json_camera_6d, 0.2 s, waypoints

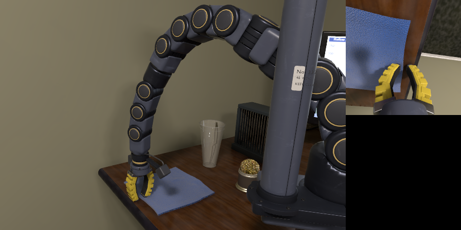R -87 206 759, -3 96 29, -81 14 -57, 15. Camera 429, 3 -96 -28
{"arm": {"position": [-0.087, 0.206, 0.759], "rotation": [0.588, 0.250, -0.769, -0.808, 0.142, -0.572], "gripper": 0.015}}

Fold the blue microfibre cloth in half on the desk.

{"arm": {"position": [-0.087, 0.210, 0.759], "rotation": [0.589, 0.243, -0.771, -0.808, 0.136, -0.574], "gripper": 0.008}}
